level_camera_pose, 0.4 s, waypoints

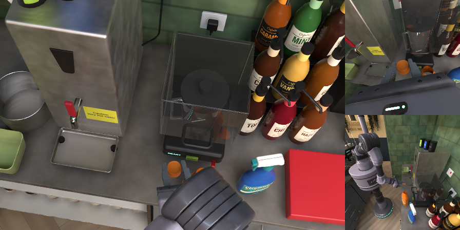R 48 1026 340, -12 57 81, 99 0 15, 38. Camera 1303, 4 90 43, 100 -4 0
R512757335488557581599500515038

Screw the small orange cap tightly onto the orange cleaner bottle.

R530755332472557577594500535028
